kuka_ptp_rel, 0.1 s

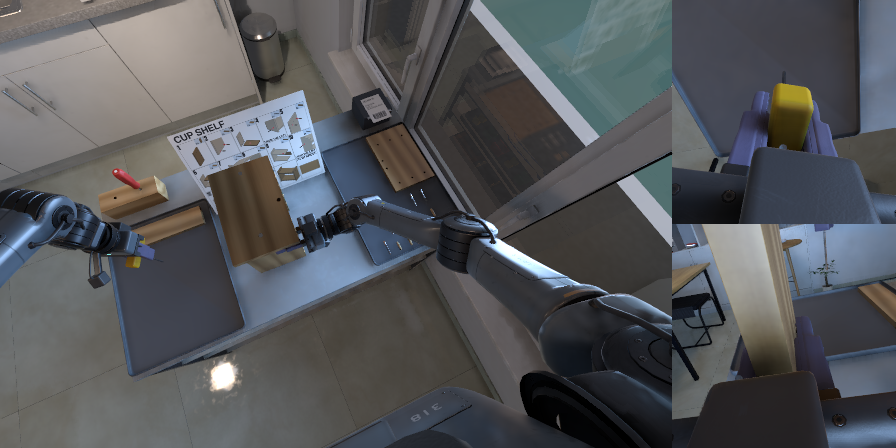R joints 35 15 -69 43 -35 58 10, 460 42 196, 3 100 2, 100 -3 0, 20. L joints 85 39 -117 67 -61 8 97, 561 362 246, 0 0 -100, -40 -92 1, 26. Torso joints 660. Base. Camera 209 -21 965, 30 -13 -94, -40 -92 0

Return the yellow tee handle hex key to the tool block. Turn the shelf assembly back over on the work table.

R: GRIP(0.0)
L: PTP_REL {A1 -1.48, A2 -0.30, A3 0.83, A4 -1.52, A5 0.31, A6 -0.52, A7 3.04}
L: GRIP(0.0)
